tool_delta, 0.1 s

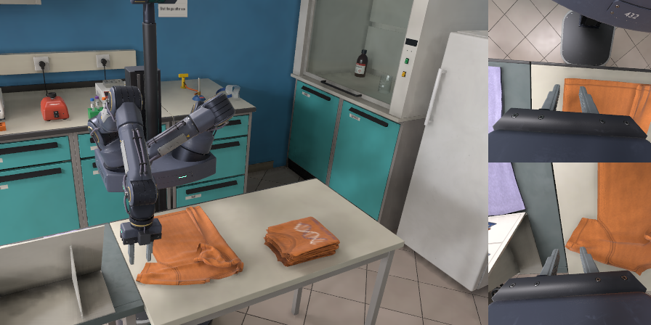R -262 819 1013, -7 100 -3, 89 7 45, 40. L -331 826 1309, -9 98 18, 89 0 46, 38. Base. Camera 898, 3 43 90, 100 -6 0

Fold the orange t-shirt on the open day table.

R500500503499499500500 L500499503
